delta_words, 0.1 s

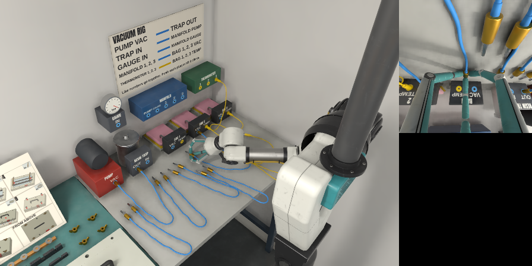R -33 1086 1146, -56 71 44, -81 -35 -46, 11, tips 0 -12 199, 11 9 199, -9 5 198. Base. Camera 1101, 0 64 77, 100 0 0

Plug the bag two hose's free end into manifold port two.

R down 2 near 1 tipaway 0 close 11t500506498i492492497m505497498 B500500500
